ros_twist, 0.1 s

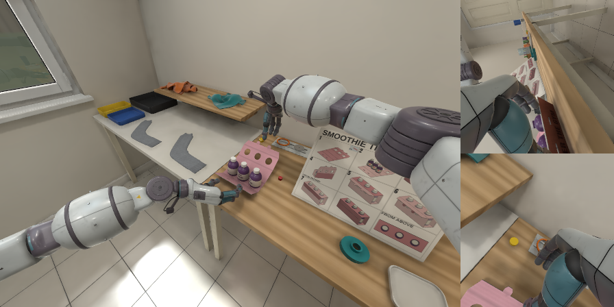R 979 -70 145, -18 8 -98, 86 -47 -20, 69, tips 21 13 153, 29 102 155, 6 103 155. L 681 97 61, 83 -43 -37, 42 90 -11, 84, tips 21 -6 153, 30 -111 154, 6 -111 154. Base. Head 9 38. Camera 233 13 583, 78 12 -61, 15 -99 0

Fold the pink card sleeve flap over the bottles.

right_twist: {linear: {x: 0.046, y: -0.021, z: -0.040}, angular: {x: 0.00, y: -0.03, z: 0.00}}
right_gripper: {position: 0.068}
right_thumb: {thumb_x: 0.000, thumb_y: 0.000, thumb_z: 0.000}
right_index: {index_x: 0.000, index_y: 0.000, index_z: 0.000}
right_middle: {middle_x: 0.000, middle_y: 0.000, middle_z: 0.000}
left_twist: {linear: {x: 0.006, y: -0.012, z: -0.042}, angular: {x: 0.52, y: -0.35, z: -0.31}}
left_gripper: {position: 0.084}
left_thumb: {thumb_x: 0.000, thumb_y: 0.000, thumb_z: 0.000}
left_index: {index_x: 0.000, index_y: 0.000, index_z: 0.000}
left_middle: {middle_x: 0.000, middle_y: 0.000, middle_z: 0.000}
cmd_vel: {linear: {x: 0.000, y: 0.000}, angular: {z: 0.00}}
head: {pan: 0.00, tilt: 0.00}
